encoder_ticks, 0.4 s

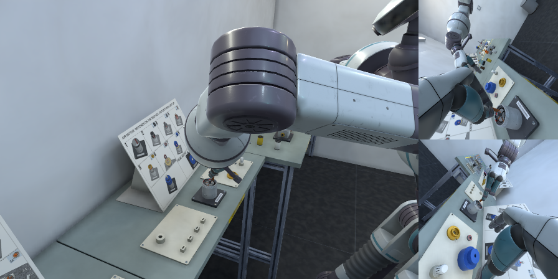R joints -40 76 44 133 76 -30 -34, 508 -378 119, 43 -7 -90, 51 85 17, 119, tips 21 -14 152, 30 130 154, 6 130 154. L joints 131 21 -133 115 58 5 -3, 556 -159 116, 35 -38 -86, 47 86 -18, 0, tips 21 -49 153, 25 -68 155, 9 -55 79. Torso joints 491. Camera 529 755 684, 5 -90 -44, -100 -6 2
1598,2913,2547,3564,2909,1708,1663,119,21,-14,152,30,130,154,6,130,154,3534,2284,536,3361,2710,2107,2009,0,21,-49,153,25,-68,155,9,-55,79,491

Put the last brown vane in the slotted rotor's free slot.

1598,2912,2547,3564,2911,1708,1660,119,21,-14,152,30,130,154,6,130,155,3464,2334,623,3378,2705,2000,1992,0,22,-56,151,26,-60,153,9,-55,79,491
